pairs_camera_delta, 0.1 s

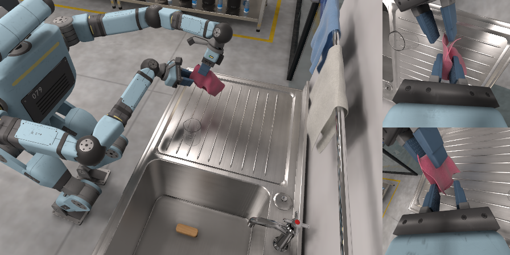R -9 -208 1182, 89 16 43, 8 87 -49, 32. L 52 -238 1167, -40 71 58, 19 -55 81, 18. Camera 1831, 0 -65 -76

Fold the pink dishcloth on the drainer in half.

R: position x=+13 y=+2 z=+6 | L: position x=+0 y=+0 z=+0 grip=-8
